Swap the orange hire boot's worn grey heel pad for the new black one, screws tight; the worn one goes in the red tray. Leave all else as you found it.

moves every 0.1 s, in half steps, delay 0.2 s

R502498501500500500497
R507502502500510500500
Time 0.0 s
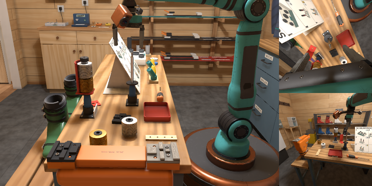C522 R491554523500600500593500463110

R513508502500526500492
R526518505500552500500
R538530508500574500494
R549536511500594500500
R553540510500604500493
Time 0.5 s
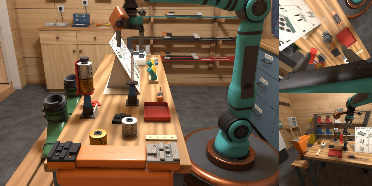C522 R493556524500600500584500446095

R552542508501610502500
R552542506501612502493
R552544508501612502500
R555542509500610500494
R555544511500610500500
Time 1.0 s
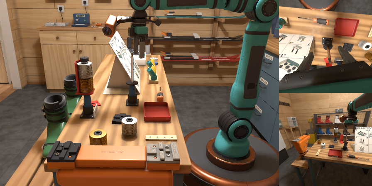C522 R503566526500600500520500402081

R553542512500610500493
R553542510500612500500
R553542510502612499494
R553542510502612499500
R553544512502610499495
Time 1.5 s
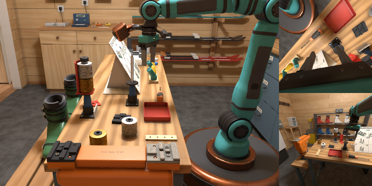C522 R514575528500600499440499420062

R551548510500606500500
R551554510500598500500
R542570509502578499500
R533588507502556499500
R518590505502532499500
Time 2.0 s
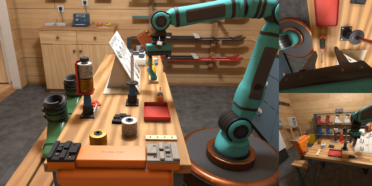C522 R525587530500600499401500487057

R507574504500516500503
R503546503
R501520502500500500497
hold
R501498502500500500500
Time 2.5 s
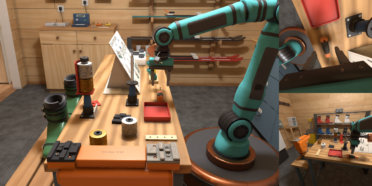C522 R528602531500600500400500508060

R502498501
R502498501500500500505
hold
hold
hold
hold
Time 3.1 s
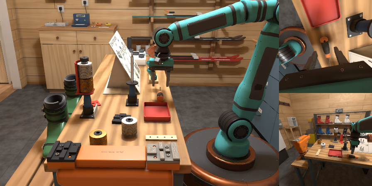C522 R528603531500600500400500507055

hold
hold
hold
R502496501
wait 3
R502502501500500500497
R502524501
R504550499498502501500
R504572499498502501497
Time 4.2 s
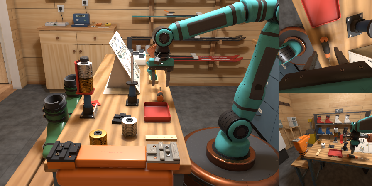C522 R528603531500600500400500507052

R506580498
R504570499
R502554499
R501530502
R501512502
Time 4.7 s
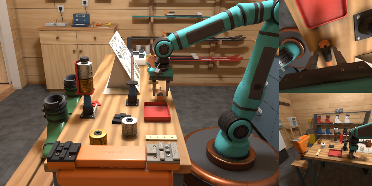C522 R529617530500600499400500508049

hold
R502498501500500500493
hold
R502498501500500500493
hold
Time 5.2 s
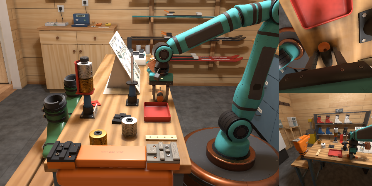C522 R529621530500600500400500508044

R502498499500500500493
hold
R502498499500500500493
R501498502
hold
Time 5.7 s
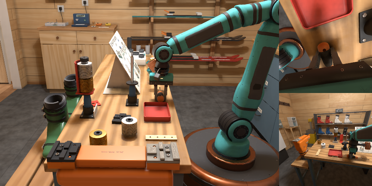C522 R529621530500600500400500508033

R501498502500500500504
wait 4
R502474499
R501450489498500501500
R498430457494500502500
R495430416490500501500
R493442381485498500500
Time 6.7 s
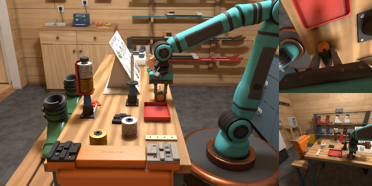C522 R529617530500600499400500508033

R491454361482496501500
R489462353482496501500
R490466349480498502500
R493464346480498502500
R499462344480498502500
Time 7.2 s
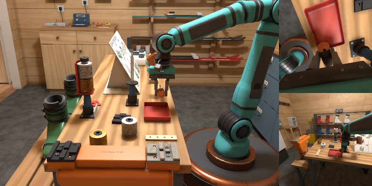C522 R527606506499600491400500507033

R501462344480496502500
R497464345479496500500
R496468347479496500500
R493468350481498499500
R493468350482498501500
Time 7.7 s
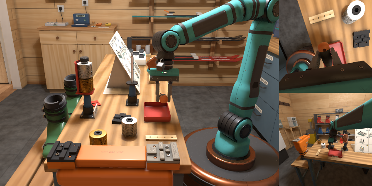C522 R527598473499597478400500505033

R494468348482498501500
R494472348480496502500
R495474350480496502500
R495470350480496502500
R496464349480498502500
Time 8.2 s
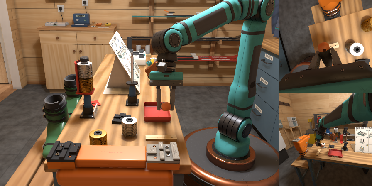C522 R525592440499594465400500503033

R494472348481498499500
R492488357481498499500
R495526395
R498558440
R501568481496500501500
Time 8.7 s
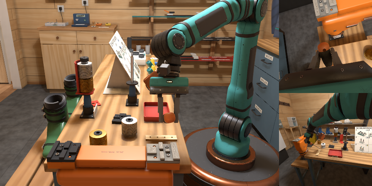C522 R524587407500588453400500501033

R498560499
R499534502
hold
hold
hold
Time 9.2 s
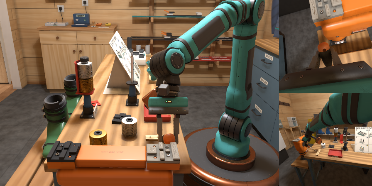C522 R523599400500586450400500501033

hold
R502500506
R503502512
R502502516
R502500516
R501498516
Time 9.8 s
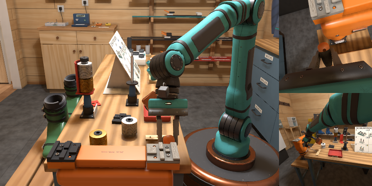C522 R523600401500587450400500501033

R502498501
R502500499
hold
hold
hold
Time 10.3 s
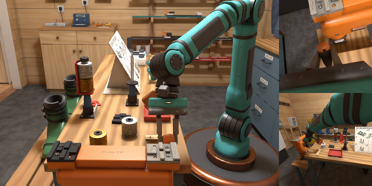C522 R523600402500587450400500501033

hold
R501490510504500501500
R502482520508500500500
R501470533515500500500
R503462541519500501500
R502458549523500500500
R503454555525500501500
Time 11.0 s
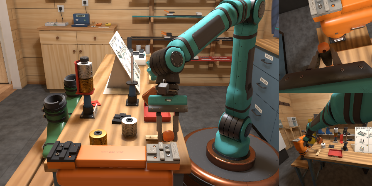C522 R523598404500588453400500501033

R505454563527500499500
R509456566529502498500
R507460569530502498504
R508466571530502498500
R504470572530500498500
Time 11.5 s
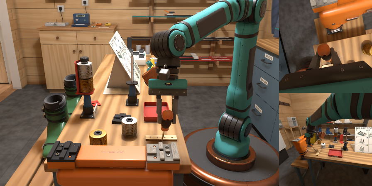C522 R523588415499595469400499500032

R504474572529500500500
R502482566527500501500
R503488562523500500500
R503492553521500500500
R500496544516500499500
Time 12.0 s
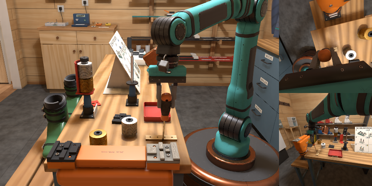C522 R524583430500599489400500501031

R499498527513500501500
hold
R501498504
hold
hold
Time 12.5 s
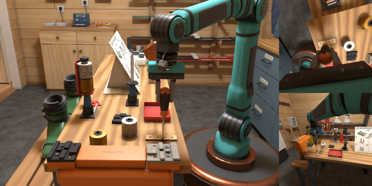C522 R523582438500600499400500501032

R501476489502498499490
R501454473
R498430440500494500500
R497420416498492501500
R493412396498490501500
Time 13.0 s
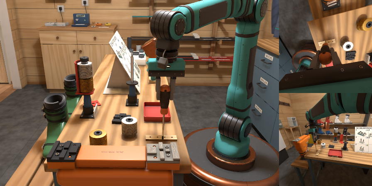C522 R523578435500600501400500500031

R491408390500490500500
R493404388500490500500
R495402387498490501500
R496402385498490501500
R496404383498490501500
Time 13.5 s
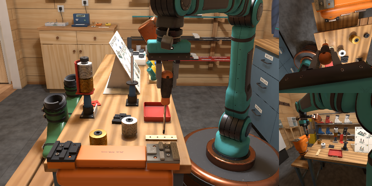C522 R521559413500600501400500493031

R495406381498490501500
R494412383498492499500
R494436400498492499500
R496468420499494498500
R499504452
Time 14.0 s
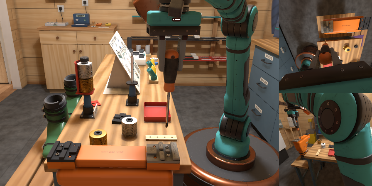C522 R520539388500600501401500486031

R500522479
R501520498
hold
R502500501
R502498499
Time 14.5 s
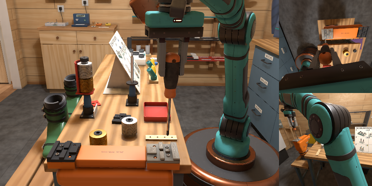C522 R519540379500600500401500484031

hold
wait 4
R502496501498500501500
hold
hold
R505496503
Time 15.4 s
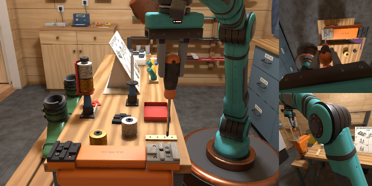C522 R519541379500600500401500484031

hold
hold
R500508494
R501518487498500501500
R502524485
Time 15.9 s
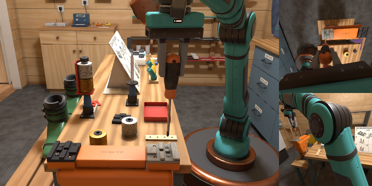C522 R520540379500600500401500484031

R504522493
R506516498
R506512500
R504506501
R504502501
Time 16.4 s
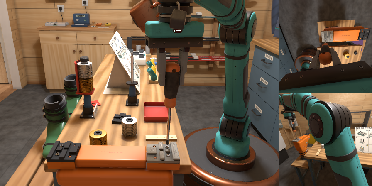C522 R520545377500600499401500484031

R502502501
hold
hold
R500502500500454500500
R498502501502408499500
R498502499502372499500
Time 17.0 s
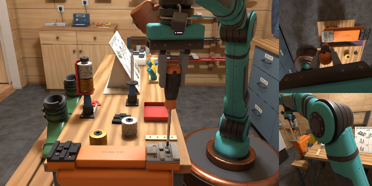C522 R520546377499600498401499484031

R500500500502364499500
R501500502500362500500
R502500501498362501500
R502500501500364500500
R504500499500364500500
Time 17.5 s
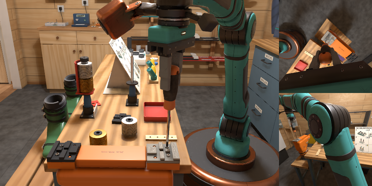C522 R519546377501600500446500416031

R504500499500364500500
R504500501499364498500
R504500501499364498500
R504500501499364498500
R504498501499364498500
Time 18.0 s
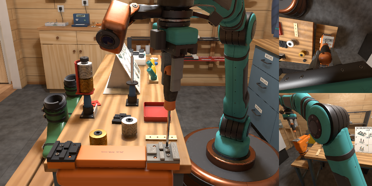C522 R519546376500600501545501410031

R504498501499364498500
R502498501501364498500
R505498503501364498500
R505498503501364498500
R503498503501364498500
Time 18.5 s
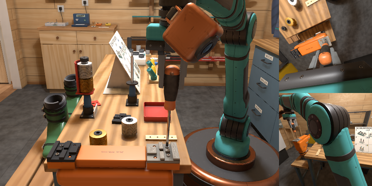C522 R519546376499600501600501492031

R503498503501364498500
R503498503501364498500
R505498503501364498500
R504498501502364499500
R504498501504370499500
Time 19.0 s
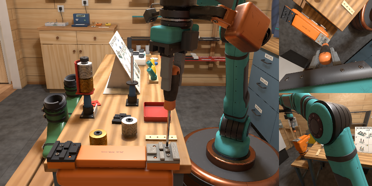C522 R520546376498600500558501582031

R502492501502406499500
R502484501501456498500
R502484501499526498500
R502488501500584500500
R502494501500620500500
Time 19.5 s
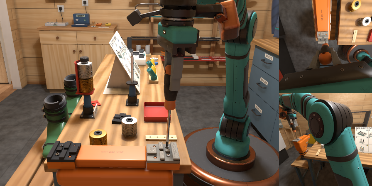C522 R520546377498600499480500598031

R502494499500632500500
R502494499498632501500
R502496499498634501500
R502496501498634501500
R502498501498634501500
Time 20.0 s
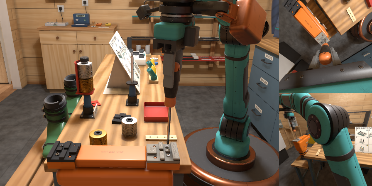C522 R520544376499600501556500583031

R502498501498634501500
R502498501499634502500
R503496503501636502500
R503496503500634500500
R503496503500634500500
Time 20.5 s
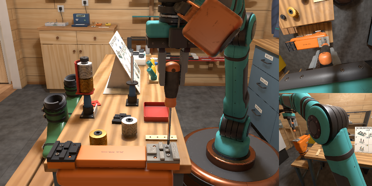C522 R519544376500600501600500496031

R502498501498634501500
R502498501501634502500
R502498501501636502500
R502496501501634502500
R502496501500634500500
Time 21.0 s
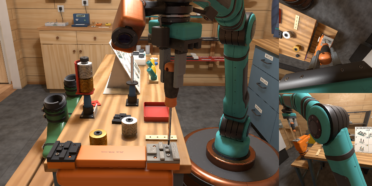C522 R519545377501600500549499413031

R502496501500634500500
R502498501500636500500
R503498503502636499500
R505496503502632499500
R505496503500620500500
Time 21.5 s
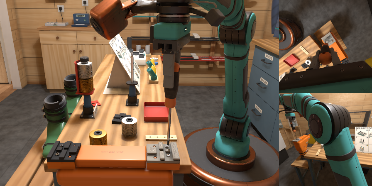C522 R519545377501600499451499413031

R504498501500602500500
R502502501500566500500
R501508502499534498500
R501510502
R502504501500502500500
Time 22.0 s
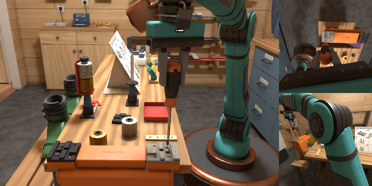C522 R520545377499600498402499479031

R504500501
hold
hold
R502500501499454498500
R501502502499408498500
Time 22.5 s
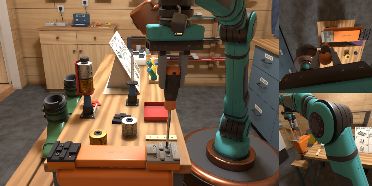C522 R520546377499600499401499484031

R500502500500372500500
R502502499500364500500
R504502499500362500500
R502502501500362500500
R502502501500362500500
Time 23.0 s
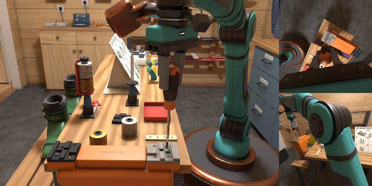C522 R519546377501600499430500429031

R502502501499364498500
R502502499499364498500
R502502501499364498500
R502502501499362498500
R502502501499362498500
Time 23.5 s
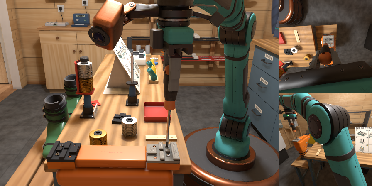C522 R519546377501600501525501403031

R502502501499362498500
R504502501499364498500
R504500501499364498500
R504500501499364498500
R504500501501362498500
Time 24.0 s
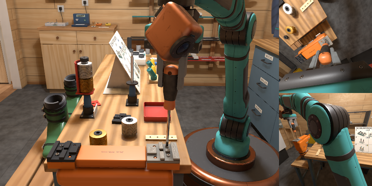C522 R519546376499600501596501472031

R504500501501362498500
R504500501501362498500
R502500501501364498500
R503500503501364498500
R503500503501364498500
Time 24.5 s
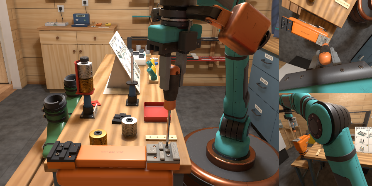C522 R519546376498600501573501568031

R502498501502368499500
R502492501502404499500
R502486501502454499500
R503484503500526500500
R505486503498582501500
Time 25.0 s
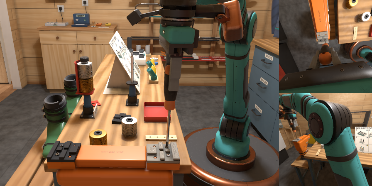C522 R520546376498600500485500599031

R503494503498620501500
R502498501498632501500
R502498501498634499500
R502498501498634501500
R502496501498634501500
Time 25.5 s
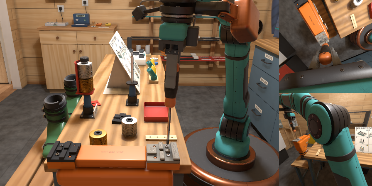C522 R520545376498600501538500593031

R501498502498634501500
R501498502498634501500
R501498502498634501500
R502496501500634500500
R502496501500634500500
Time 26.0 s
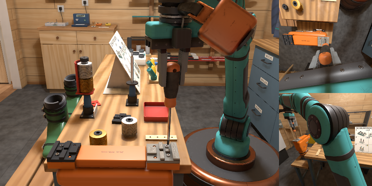C522 R519545376500600501599500516031

R502498501500634500500
R502498501501634502500
R502496501501634502500
R502496501501636502500
R504496501500636500500
